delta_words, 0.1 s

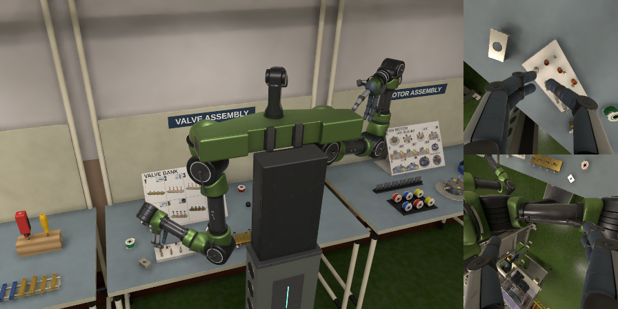R 527 596 1444, -42 85 -32, 63 53 57, 126, tips 0 -75 146, 12 74 147, -12 74 147. L -330 1205 1353, 0 100 0, 40 0 92, 15, tips 0 17 145, 12 -15 146, -12 -15 146. Base. Camera 2111, 0 48 88, 100 0 0

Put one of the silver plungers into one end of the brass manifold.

R away 1 L left 4 down 17 near 6 ccw 1 open 1t500500500i500499500m500499500 B500500500
